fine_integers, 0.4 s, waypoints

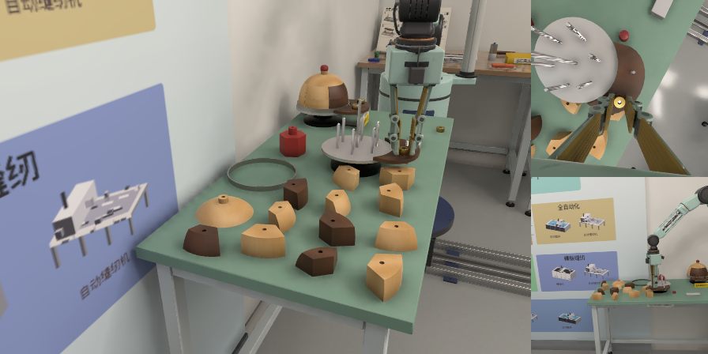R 841 -182 100, 0 1 -100, 1 100 1, 25. Base. Camera 1923 -396 512, -90 -12 -43, -12 99 -2
84090,-18166,9951,-106,-31384,-107,2531,0,0,0

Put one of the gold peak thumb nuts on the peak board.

84094,-18149,9951,-83,-31384,-124,3660,1,4,2
